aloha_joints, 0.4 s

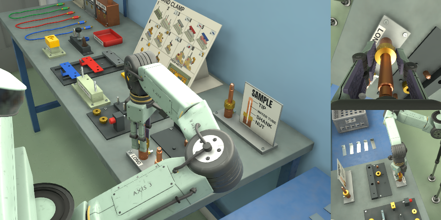R joints 12 113 -79 109 -64 92 146, 521 326 939, 0 0 -100, 72 70 0, 34. Torso joints 591. Base. Camera 283 -483 1633, 29 77 -57, 94 -35 1
[0.204, 1.980, -1.384, 1.906, -1.122, 1.602, 2.550, 0.29, 0.591, 0.000, 0.000, 0.000]

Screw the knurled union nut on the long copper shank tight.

[0.189, 1.916, -1.344, 1.907, -1.167, 1.662, 2.111, 0.39, 0.590, 0.000, 0.000, 0.000]
